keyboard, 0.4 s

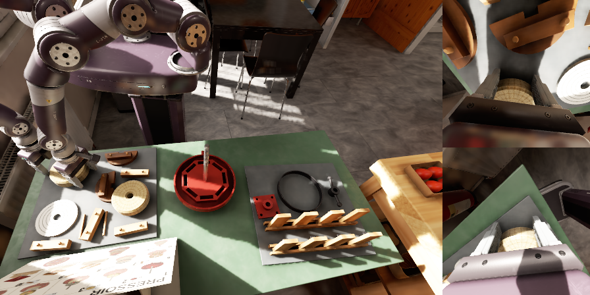R -566 732 433, 0 100 0, 30 0 95, 67. L -438 731 392, 0 100 0, -30 0 -95, 67. Base. Camera 760, 7 80 60, 100 -9 0

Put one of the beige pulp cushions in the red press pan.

R> d5 s3 x11 L> a4 x11
